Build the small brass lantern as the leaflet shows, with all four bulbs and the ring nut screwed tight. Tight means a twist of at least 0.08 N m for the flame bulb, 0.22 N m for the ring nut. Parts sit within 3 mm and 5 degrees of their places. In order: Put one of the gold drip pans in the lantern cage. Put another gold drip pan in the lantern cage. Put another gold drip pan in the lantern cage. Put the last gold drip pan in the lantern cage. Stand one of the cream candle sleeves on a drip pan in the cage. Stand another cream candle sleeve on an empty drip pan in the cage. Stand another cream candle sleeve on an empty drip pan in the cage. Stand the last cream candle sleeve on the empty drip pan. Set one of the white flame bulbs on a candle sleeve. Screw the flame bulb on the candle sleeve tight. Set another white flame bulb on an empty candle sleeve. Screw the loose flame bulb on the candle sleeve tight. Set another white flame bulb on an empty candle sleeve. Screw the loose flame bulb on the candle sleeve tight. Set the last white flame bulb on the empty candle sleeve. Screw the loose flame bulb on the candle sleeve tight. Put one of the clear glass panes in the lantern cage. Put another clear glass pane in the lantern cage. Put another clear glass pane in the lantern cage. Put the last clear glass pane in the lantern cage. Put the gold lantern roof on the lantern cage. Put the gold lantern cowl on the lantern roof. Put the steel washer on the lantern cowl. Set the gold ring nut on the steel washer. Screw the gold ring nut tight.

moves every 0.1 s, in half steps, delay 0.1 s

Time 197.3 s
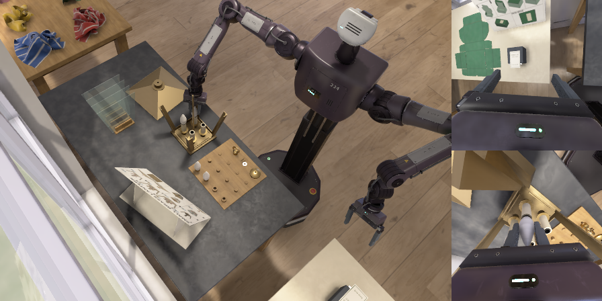C561 R487897522493598482593500463031e527776576 L647833349490588454448535578110e716740407

R502500502498590500500
R502498502498564500515
R502498500500540500509
R502498500500520500500
hold
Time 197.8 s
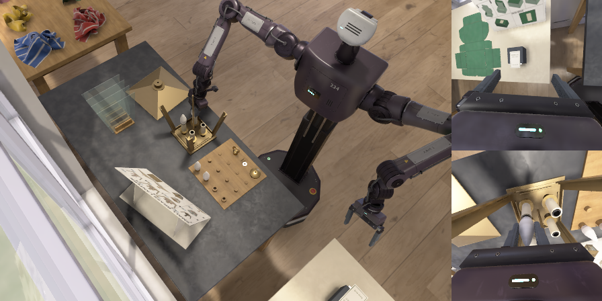C561 R487897522483598490551500414031e527776576 L647833349490588454448535578110e716740407

hold
hold
hold
hold
R502500502500464500500
R502500500500424500500
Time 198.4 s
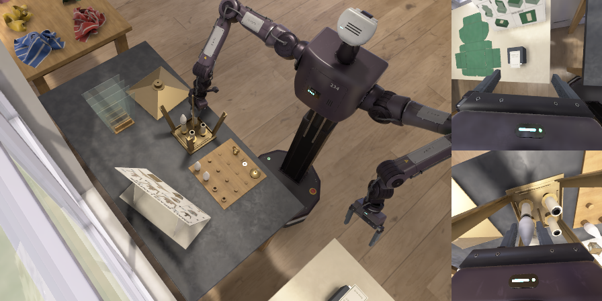C561 R487897522483598489553500415040e527776576 L647833349490588454448535578110e716740407

R502498502500402500500
R502498500500392500500
R504498502500386500500
R504498500500384500500
R504500500500386500500
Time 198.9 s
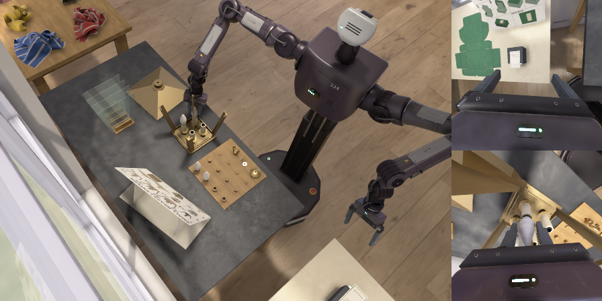C561 R487897522500598480600500499040e526777574 L647833349490588454448535578110e716740407

R504500500500390500500
R502498500500408500500
R502498500500434502488
R504498502502462502500
hold
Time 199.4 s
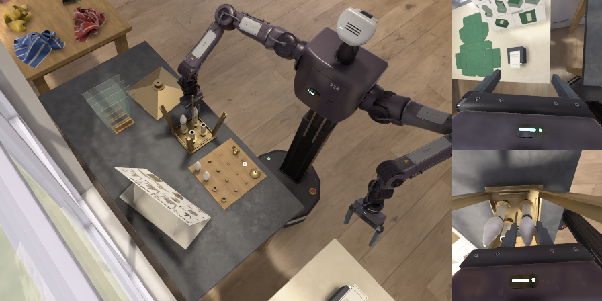C561 R487897522514598487568500574040e522782570 L647833349490588454448535578110e716740407

R502498500500530500500
R502498500500570500500
R502498500500596500500
R502498500500610500495
R502498500500614500500
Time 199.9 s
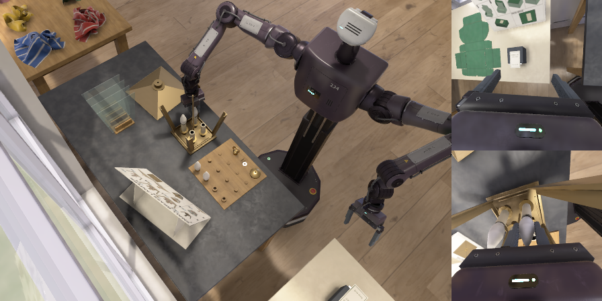C561 R487897522505598482596500528031e525778574 L647833349490588454448535578110e716740407

R502498500498614500500
R502498502498614500500
R502498502498610500500
R502498502500590500500
R502498502500566498515
